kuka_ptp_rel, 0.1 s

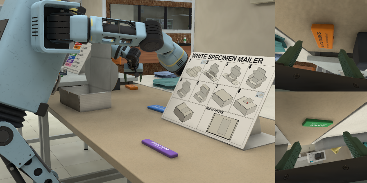R joints 112 20 -124 56 55 -80 -61, 690 -383 66, 31 -75 -58, 93 37 0, 94. L joints 115 15 -121 59 -115 76 -67, 695 276 66, 35 57 -75, -85 53 0, 80. Torso joints 425. Base. Camera -351 -1356 331, 54 82 -17, 83 -55 0

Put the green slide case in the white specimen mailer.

R: PTP_REL {A1 -0.08, A2 -0.06, A3 -0.01, A4 -0.16, A5 0.00, A6 0.07, A7 -0.03}
L: PTP_REL {A1 -0.01, A2 -0.02, A3 0.00, A4 -0.05, A5 0.01, A6 -0.01, A7 -0.03}
